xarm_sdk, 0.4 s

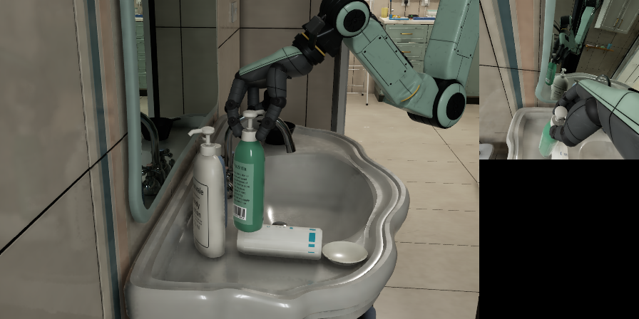R 522 301 272, 16 38 -91, 93 -37 1, 21, tips 19 36 149, 30 76 150, 8 77 150, -14 52 67. Camera 436 1251 548, 11 -94 -33, -99 -11 0
arm.set_servo_cartesian([522.4, 300.5, 272.0, 179.6, -24.4, 68.4])
arm.set_gripper_position(159)
arm.move_thumb(19.1, 35.7, 148.6)
arm.move_index(30.2, 76.1, 149.9)
arm.move_middle(7.7, 76.5, 149.7)
arm.move_ring(-13.6, 52.2, 66.9)

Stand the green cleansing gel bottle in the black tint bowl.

arm.set_servo_cartesian([476.0, 212.8, 277.0, 180.0, -24.2, 78.5])
arm.set_gripper_position(49)
arm.move_thumb(20.6, 49.7, 145.1)
arm.move_index(29.6, 69.5, 148.0)
arm.move_middle(7.6, 68.6, 146.6)
arm.move_ring(-13.5, 51.5, 67.4)
